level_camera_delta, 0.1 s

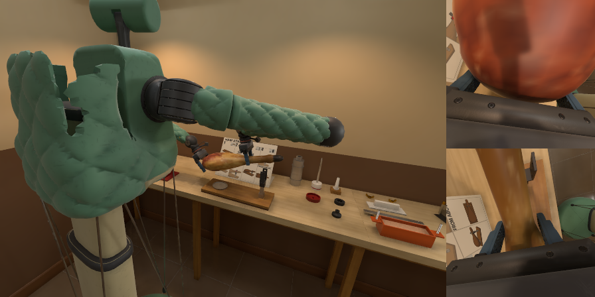R 176 460 1132, 24 96 -11, -43 0 -90, 57. L -80 558 1253, 59 76 -27, -41 0 -91, 110. Base. Camera 695, 1 32 95, 100 -3 0

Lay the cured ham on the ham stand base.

R518505478501500500490 L531504472500502498500 B500500500
